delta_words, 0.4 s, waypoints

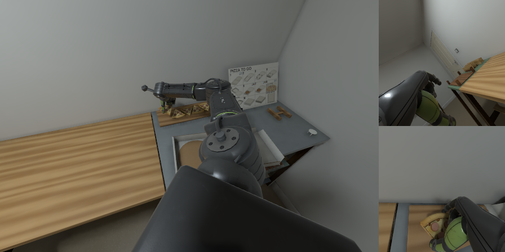R -151 528 687, -13 99 4, 27 -1 96, 45, tips 15 5 124, 15 88 126, 6 44 67, -10 41 59, -22 40 54. L -514 443 -143, -70 71 13, 69 71 -13, 57, tips 15 2 125, 15 -96 126, 6 -44 74, -10 -40 66, -21 -39 60. Base. Head -64 46. Camera 1445, 0 71 70, 100 0 0

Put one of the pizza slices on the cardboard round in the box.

R right 27 up 2 near 67 ccw 17 close 15t500503500i500497500m500500499r501500501l501500499 L right 0 tipaway 0 close 1t500500500i500500500m500500500r500500499l500500500 B500500500
